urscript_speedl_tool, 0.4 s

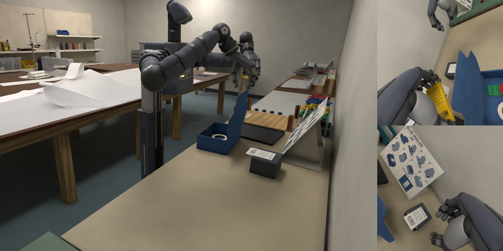R 227 172 998, 0 100 0, 100 0 -9, 31, tips 15 24 124, 21 70 125, 4 70 126, -13 71 121, -28 72 109. L 315 177 1296, 1 100 -7, -14 7 99, 84, tips 15 3 124, 21 -96 125, 4 -97 125, -12 -97 122, -28 -93 108. Base. Camera 1347, 1 34 94, 100 -3 0

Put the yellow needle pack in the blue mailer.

speedl(in_tool([0.000, 0.000, 0.000, 0.00, 0.00, 0.00]), a=5) # right
rq_move(171) # right
set_thumb([0.000, 0.000, 0.000]) # right
set_index([0.000, 0.000, 0.000]) # right
set_middle([0.000, 0.000, 0.000]) # right
set_ring([0.000, 0.000, 0.000]) # right
set_little([0.000, 0.000, 0.000]) # right
speedl(in_tool([0.209, -0.057, 0.021, -0.16, 0.03, 0.66]), a=5) # left
rq_move(70) # left
set_thumb([-0.003, 0.001, 0.000]) # left
set_index([0.000, 0.000, 0.000]) # left
set_middle([0.000, 0.000, 0.000]) # left
set_ring([0.000, 0.000, 0.000]) # left
set_little([0.000, 0.000, 0.000]) # left
set_base([0.000, 0.000, 0.000])
